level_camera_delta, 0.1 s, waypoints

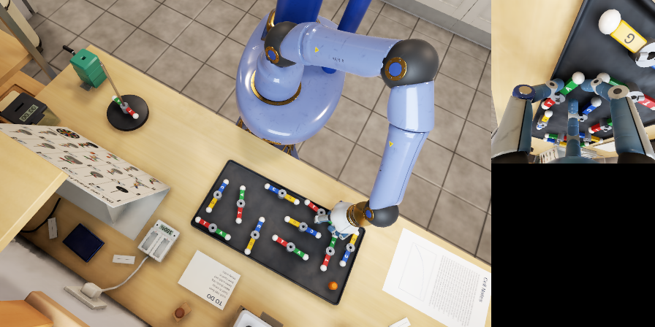R 308 935 197, -19 98 11, -50 0 -86, 32, tips 0 -25 146, 19 11 146, -22 12 147. Base. Camera 961, 5 92 38, 100 -6 0

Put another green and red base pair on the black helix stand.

R501504501500500500491t500505500i498498501m504498500 B500500500
